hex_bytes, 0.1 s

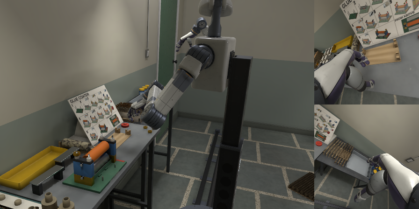R 208 185 1913, 0 100 0, -91 0 40, 96, tips 15 -12 123, 21 106 124, 4 106 125, -13 107 122, -28 104 102. L -98 547 1431, 0 100 0, 99 0 13, 48, tips 15 -15 124, 23 -78 126, 6 -78 125, -10 -40 66, -21 -39 60. Base. Camera 701, 1 30 95, 100 -4 0

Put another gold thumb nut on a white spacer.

8008008008008008000008008008008008008008008008008008008008008008008D8896829800800800813800800800800800800800800800800800800800800800800800800
